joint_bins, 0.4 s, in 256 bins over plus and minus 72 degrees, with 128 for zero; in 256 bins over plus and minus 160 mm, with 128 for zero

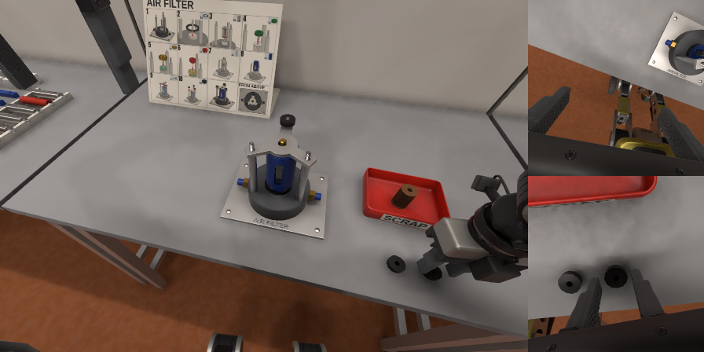R joints 65 82 -83 140 -105 81 -119, 269 -283 32, 0 0 -100, -4 -100 0, 38. L joints -16 134 42 114 -44 88 -134, 331 229 314, 0 0 -100, 0 -100 0, 110. Torso joints 409. Base. Head 5 50. Camera 117 7 428, 64 6 -77, 9 -100 0

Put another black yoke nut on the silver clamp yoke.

125 127 126 127 124 125 117 87 128 128 128 128 128 128 128 255 128 128 128 128 128 128
